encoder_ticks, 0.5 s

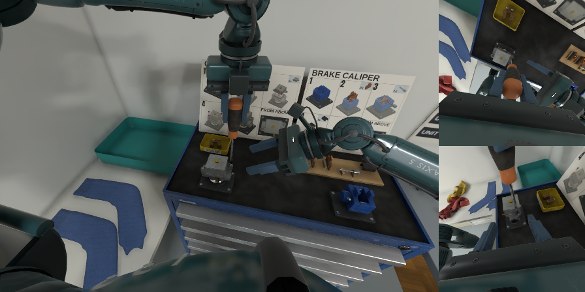R joints 67 40 -75 105 -73 47 -42, 433 15 126, -3 83 -56, 100 3 0, 66. L joints 124 23 -110 96 -61 83 79, 443 73 237, 2 1 -100, 25 -97 0, 29. Torso joints 502. Base. Head 15 44. Camera 109 21 474, 69 18 -70, 25 -97 0
2812,2505,1193,3247,1220,2583,1567,66,3458,2314,795,3139,1353,2987,2951,29,502,0,0,2048,2214,2550

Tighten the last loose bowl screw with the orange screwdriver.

2814,2505,1193,3247,1220,2584,1568,66,3523,2275,697,3132,1428,2931,3544,0,501,0,0,2048,2214,2550
